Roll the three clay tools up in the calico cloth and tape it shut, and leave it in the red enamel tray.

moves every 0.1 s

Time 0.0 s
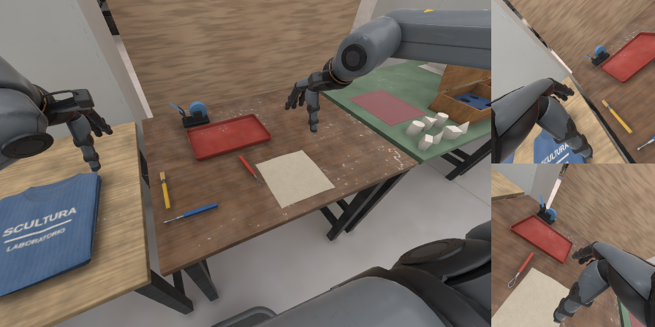C547 R542573365500600500466500594096t517487622i529606624m506607625r482607621e611513278 L422568329500600500535500406096t517513622i529394623m506393625r482393621e377552238 E480547

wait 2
Rr501490501
Rr504458495
Rr505436468
Rr504446448
Rr501474452
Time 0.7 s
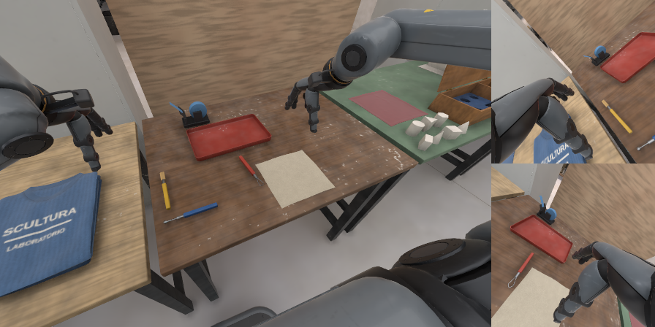C547 R541573365500600500466500594096t517487622i529606624m506607625r487544594e611513278 L422568329500600500535500406096t517513622i529394623m506393625r482393621e377552238 E480547

hold
Rr500500492
Rr500500497
R499500500
R497500499499500502500
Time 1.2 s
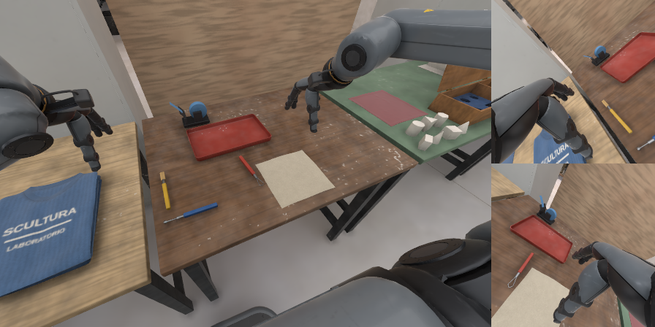C547 R541572365500600500466500594096t517487622i529606624m506607625r487540567e611513279 L422568329500600500534500406096t517513622i529394623m506393625r482393621e377552238 E480547

R493500499499501506500
R488500499498501510500
R482500498497502513500
R477499498495503517500
R474496498494504521500
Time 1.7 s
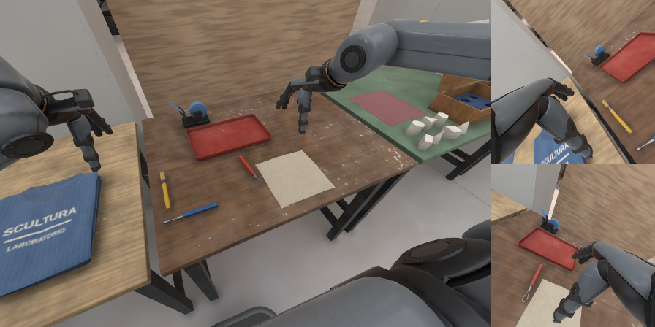C547 R533572364480598495470498595096t517487622i529606623m506607625r487540567e613518280 L422568329500600500534500406096t517513622i529394623m506393625r482393621e377552238 E480547

R471493499493505525500
R468490500492506528500
R468487502490508530500
R469483504487510533500
R471481507484511535500e503523511
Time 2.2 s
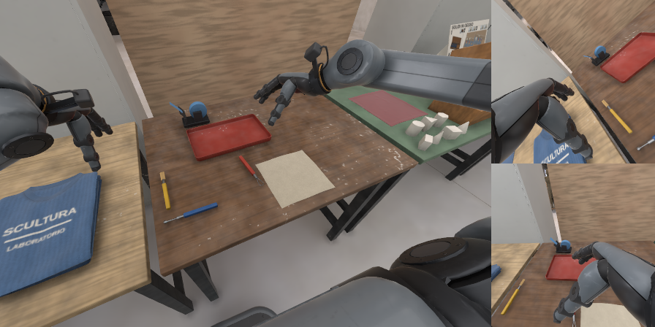C547 R514565364432572486483503599096t517487622i529606623m506607625r487540567e615527284 L422568329500600500534500406096t517513622i529394623m506393625r482393621e377552238 E480547

R474479511480513536500e501524512
R479477515476515537500e500524512
R485479519472516537500e499525512
R492483522467516537500e498524511
R497487524462516537500e497524510
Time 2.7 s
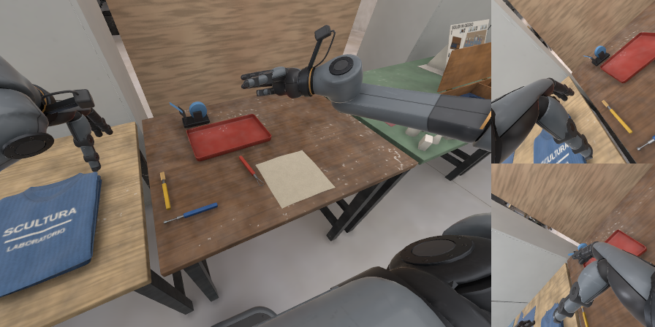C547 R503551374400504492495544590096t517487622i529606623m506607625r487540567e615540291 L422568329500600500534500406096t517513622i529394623m506393625r482393621e377552238 E480547

R503491526457515538500e497523508
R508496527453514539500e498521507
R511501527450512540500e497520505 Le500499500
R515506526447509541500e498519503
R517511525444507543500 Le500502501
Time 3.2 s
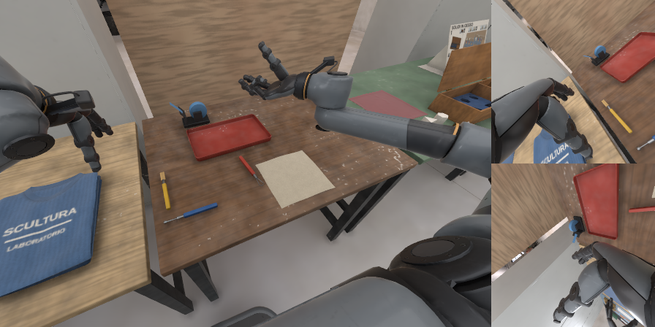C547 R509547390425449541457586527096t517487622i529606623m506607625r487540567e613550294 L422567329500600500535500406096t517513622i529394623m506393625r482393621e377552238 E480547

R517513523443506544500
R517518519443504546500
R516523516442503547500
R514525514442502547500e498516498
R512528512443501547500e498516498
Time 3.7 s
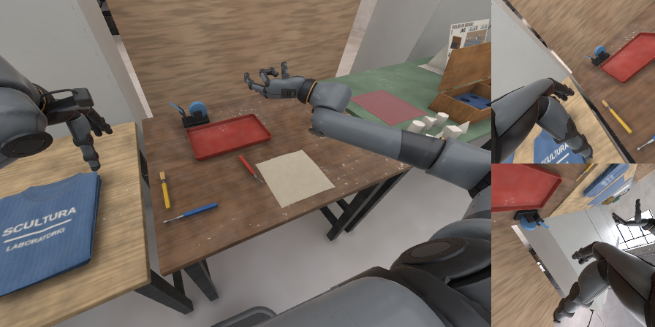C547 R519559402466481592406511468096t517487622i529606623m506607625r487540567e612560294 L422568329500600500534500406096t517513622i529394623m506393625r482393621e377552238 E480547

R509531511445502546500e497518499
R505536511445503542500e494519501
R497543510446503533500e490519506
R487550507451501518500e486517512
R479548501461496502500e483513517
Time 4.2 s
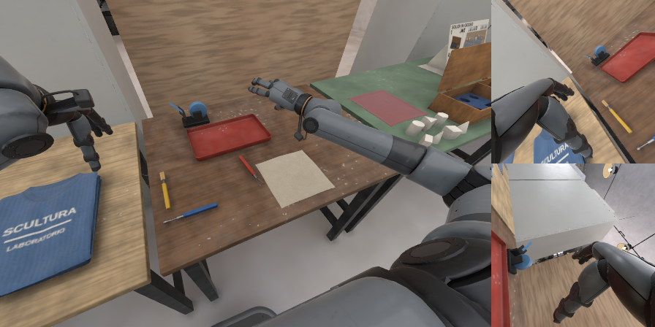C547 R518584407462551577427433508096t517487622i529606623m506607625r487540567e608569297 L422568329500600500534500406096t517513622i529394623m506393625r482393621e377552238 E480547

R478541497472493491500e481507519
R478533490480489485500e482502519
R481527486484486482500e482498519
R484521483487484482500e482496519
R486516480488483483500e483495517
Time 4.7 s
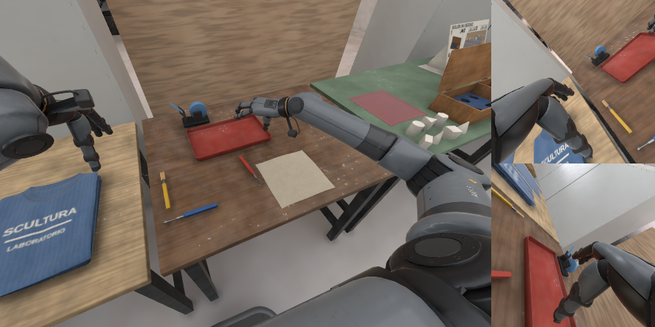C547 R508603400468584543410459513096t517487622i529606623m506607625r487540567e598571307 L422568329500600501534500406096t517513622i529394623m506393625r482393621e377552238 E480547

R489513479489483484500
R491508479491482486500
R493505478491482487500
R495502478492483488500
R497499480493484489500
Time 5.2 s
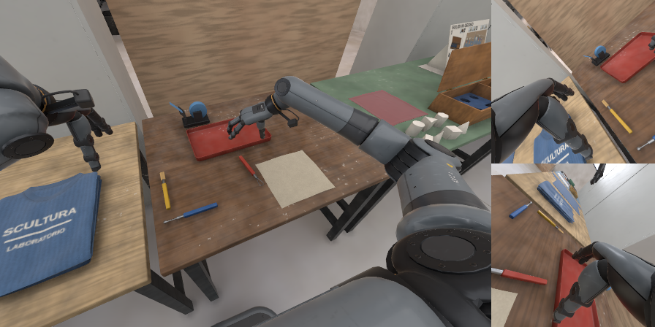C547 R504608388482597519402484486096t517487622i529606623m506607625r487540567e589568315 L422568329500600500535500406096t517513622i529394623m506393625r482393621e377552238 E480547

R499497481493484490500
R500496483494485492500
R501495485495487493500
R501495487495488493500
R502494490496490494500
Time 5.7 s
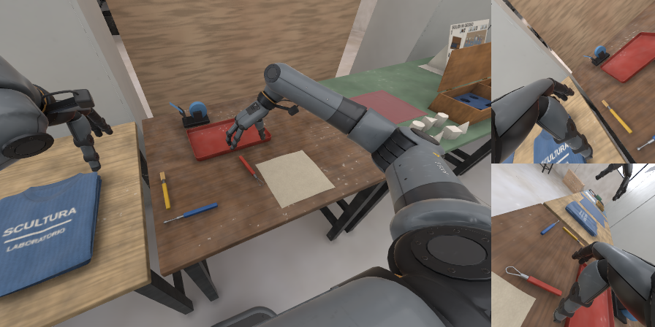C547 R504606378494600505408497461096t517487622i529606623m506607625r487540567e582564320 L422568329500600500534500406096t517513622i529394623m506393625r482393621e377552238 E480547

R502495491497492496500
R501496493497493497500
R501497495498495497500
R501498497499497498500
hold
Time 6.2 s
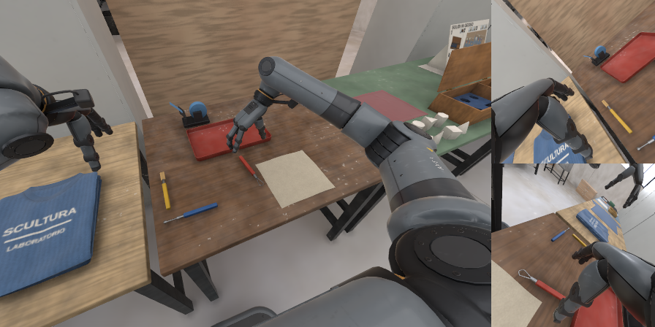C547 R505605374500600501413500451096t517487622i529606623m506607625r487540567e580563321 L422568329500600500534500406096t517513622i529394623m506393625r482393621e377552238 E480547

hold
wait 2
Lr501513502
Lr504545493
Lr505561469
Lr504551451
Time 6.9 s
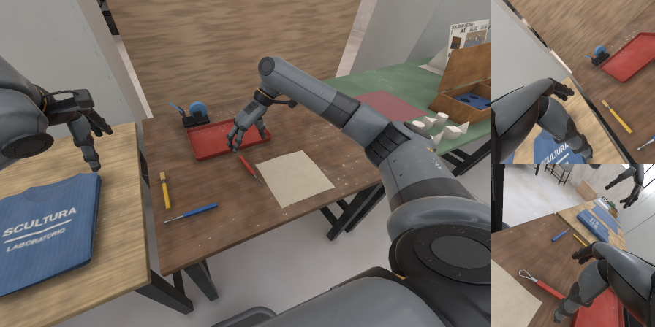C547 R505605374500600501413500451096t517487622i529606623m506607625r487540567e580563321 L422568329500600500534500406096t517513622i529394623m506393625r486435615e377552238 E480547

Lr501525453
hold
Lr500501490
Rt500501500i500499500m500499500 Lt500499500i500501500m500501500r500500497
R500502500t500506502i499494501m500493500 L508503500t500494502i499506501m500507500
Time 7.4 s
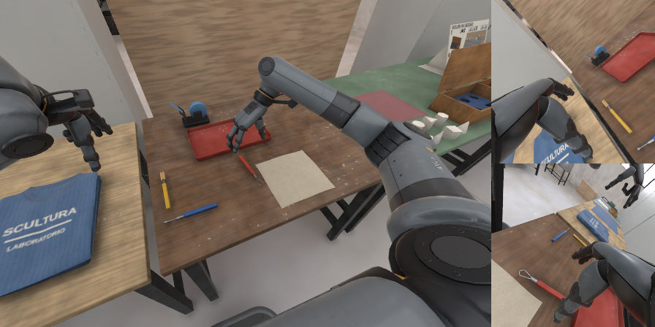C547 R505605374500600501413500451096t517487622i529606624m506607625r487540567e580563321 L422568329500600500534500406096t517513622i529394624m506393625r487460568e377552238 E480547

R500505500t500512502i499489501m500488500 L518509500t500488502i499511501m500512500
R501507501t500514502i499486501m500488500 L525513499t500486502i499514501m500512500
R502507501t500511500i499487500m500488500 L527514498500499500500t500489500i499513500m500512500
R501508500t500509499i499488500m500488500 L528517498t500491499i499512500m500512500
R499509500t500509499i499489500m500488500 L528520498t500491499i499511500m500512500
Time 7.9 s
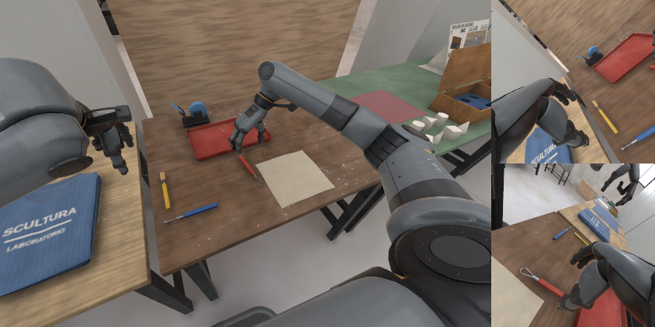C547 R506608375500600500413500451069t517503624i527587625m506590625r487540567e579564321 L434575329500600500535500406069t517497624i527413625m506410625r487460567e380556245 E480547

R499511500t500512500i499488500m500488500 L529521498t500488500i499512500m500512500
R500511499t500513500i499488500m500488500 L529522498t500487500i499512500m500512500
R500511499t500511500i500495500m500489500 L530523497500499500500t500489500i500505500m500511500
R500510500t500509500i500495500m500495500 L531525496t500491500i499505500m500505500
R500510500t500502500i500497500m500496500 L528527497t500498500m500504500
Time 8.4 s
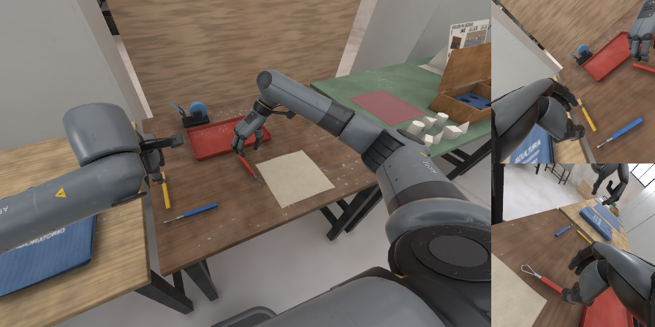C547 R505614375500600500413500450038t517519624i526574625m506573625r487540567e579567321 L450587327500600501536500407038t517481624i526426625m506427625r487460567e385564254 E480547

R499510500t500502500 L524530498t500498500
R499511500 L521533499i500502500m500503500r500500499
R499511500t500499500 L519535500500499500500t500501500i500501500m500501500
R500510500t500501500i500499500m500499500 L516535500t500499500m500499500e509514505
R500510499t500502500i500500499m500501500 L513535499t500498500m500499500e507512502
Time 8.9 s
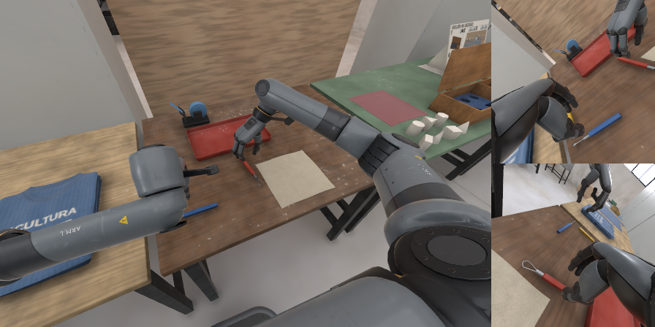C547 R505620375500600500413500451034t517520624i526571625m506571625r487540567e578569320 L462605327500600500537500407034t517480624i526429625m506429625r487460566e392572259 E480547

R500509499i500501500m500501500 L509533499t500498500e506513499
R500508499i500501500m500501500 L506531500e505513498
R500508500 L504529501500499499500e504511498
R500508500m500499500 L502527501
R500505500 L501518500
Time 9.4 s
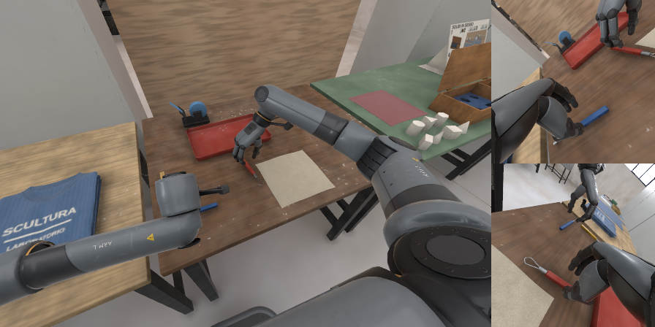C547 R505624374500600500413500451033t517522624i526572625m506572625r487540567e578571320 L465622327500600500538500407033t517478624i526429625m506429625r487460566e395579259 E480547

hold
hold
hold
L500500500
R500501500 L500501500
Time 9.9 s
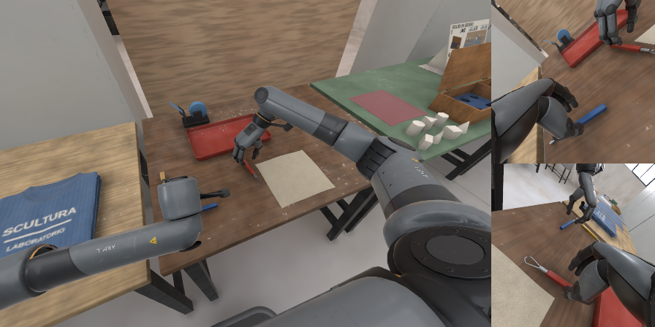C547 R505625374500600501413500451032t517522624i526572625m506571625r487540567e577571320 L465624327501600500538500407033t517478624i526429625m506429625r487460566e395579258 E480547

R500504500 L500505499
R500507500 L501508499
R500509499 L501510499
R499510499 L501510499
R499510499e499500500 L500511499
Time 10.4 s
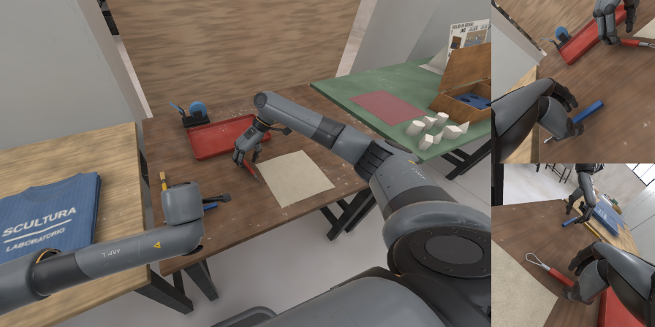C547 R505629374500600500413500450032t517522624i526572625m506571625r487540567e577573319 L466628326501600500538500407033t517478624i526429625m506429625r487460566e395581257 E480547

R500509499 L500511499
R501508499 L500510500
R500507499 L500508500
R500504500
hold
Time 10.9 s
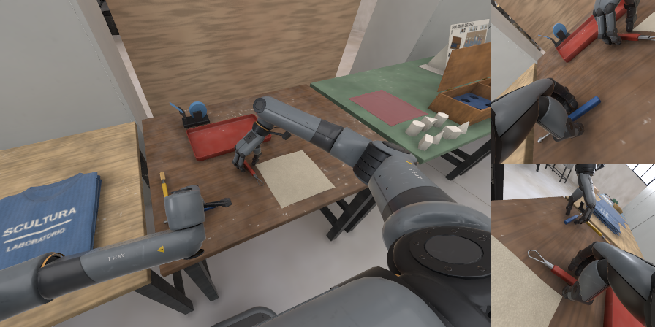C547 R505633374500600500413500451032t517522624i526572625m506571625r487540567e576573319 L466633326501600500538500407033t517478624i526429625m506429625r487460566e396583256 E480547

hold
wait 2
Rt500504500i500496500m500496500 Lt500496500i500504500m500504500
Rt500505500i500495500m500495500 Lt500495500i499506500m500505500
Rm500495500 Lm500505500
Rt499504500i500495500m500495500 Lt500496500i499506500m500505500
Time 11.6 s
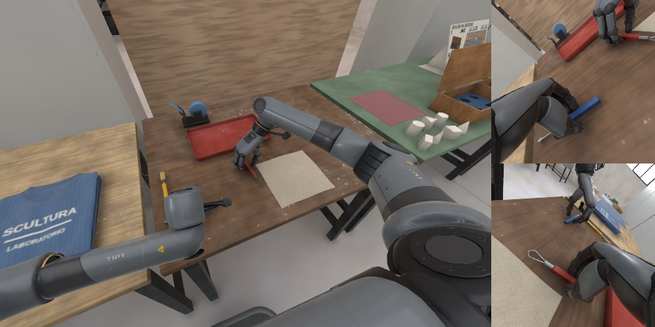C547 R505633374500600501413500451023t517527624i525567625m506566625r487540567e576573319 L466633326501600500538500407023t517473624i525435625m506433625r487460566e396583257 E480547

Rt499504500i500495500m500495500 Lt500496500i499506500m500505500
Ri500495500m500495500 Li499506500m500505500
Rt500504500i500495500m500495500 Lt500496500i499506500m500505500
Rt500504500i500495500m500495500 Lt500496500i499506500m500505500
Rt500504500i500495500m500495500 Lt500495500i499506500m500505500
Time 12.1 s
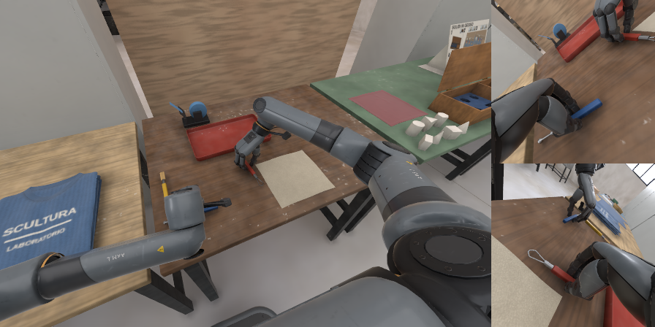C547 R505633374500600501413500451012t517531624i525560625m506559625r487540567e576574319 L466633326501600500538500407012t517469624i524442626m506441625r487460566e396583257 E480547

Rt500499500i499495500m500500499 Lt500501500i500501499m500506500
Rt501504499i500499499m500498499 Lt500496499i500504498m500501499
R500500500t501508498i500498499m500497498r500500498 Lt501491498i500505498m500502498r500500499
Rt501513496i500497498m500495498r500500497 Lt501486496i499506498m500503497r500500497
Rm500495498
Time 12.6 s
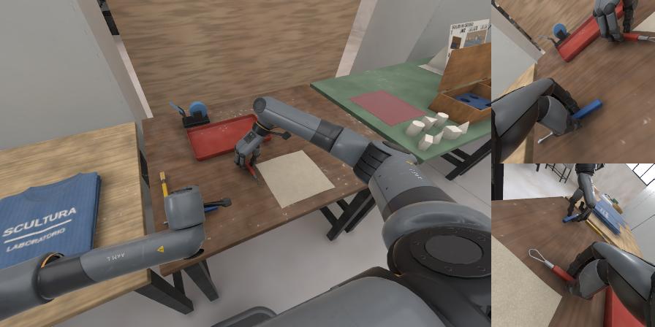C547 R505633374500600501413500451010t517533623i525559625m506559624r487540564e576573319 L466633326501600500538500407010t517469624i524443625m506442624r487460565e396583257 E480547

Rt501511497i500494498m500494498r500500497 Li499508498m500505498r500500497
R500498500r500500497 L500499500r500500497
R500494500 L500496500
R500490500r500500497 L499492500r500500497
R500488500 L499490500
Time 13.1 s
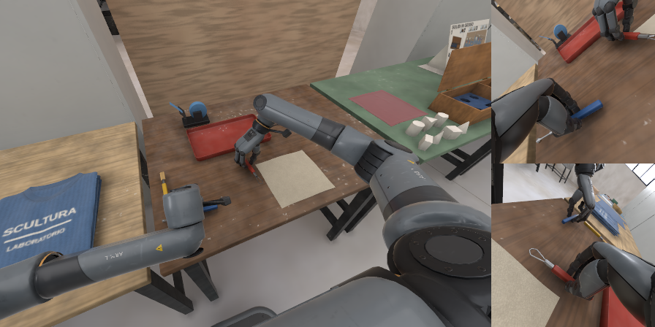C547 R505630374500600501413500451009t517533623i525559624m506558625r487540560e577573319 L465630326501600500538500407010t517469624i524443626m506442624r487460560e395582257 E480547

R501488499500501500500 L499489500r500499497
R502487499500505500500r500501497 L499489500
R502487499500510500500 L500490500
R502486498500513500500 L501489501500499500500t502488497r500499498e500494505
R502485497499515500500 L501488502500497500500
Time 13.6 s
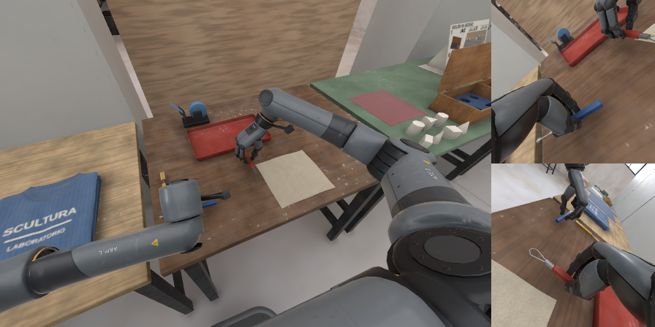C547 R506623373500600501406500465009t517533623i525559624m506558625r487541557e582570318 L465625327501600500539500408010t517469624i524443626m506442624r487458557e395580258 E480547

R503485497499517501500r500502499 L500488502500497500500
R503484498500517501500 L500488501500497501500
R504484498500517500500 L500487501500497501500
R505484497500518500500 L499486502500497500500
R506484496500518500500 L499487502500497500500
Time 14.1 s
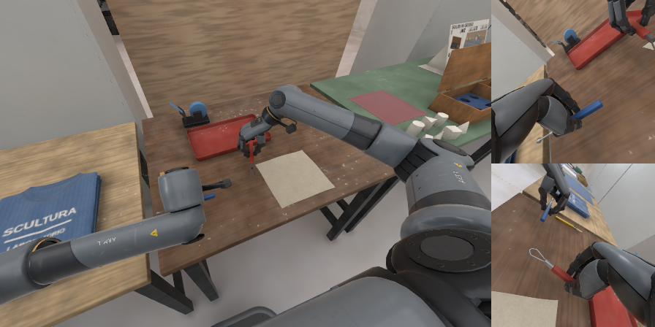C547 R508614372500600500400500498009t517533623i525559624m506558625r486543556e593567313 L465618328500600500544500410010t517469624i524443626m506442624r487458556e396579260 E480547

R506484495500518500500e519485489 L499487502500497500500
R506485494500518500500e519484489 L499486503500496500500
R506486493500518500500 L498487503500496500500
R507487493500517500500 L498487503500497500500
R507487494500517500500 L499486503500497500500e502492506
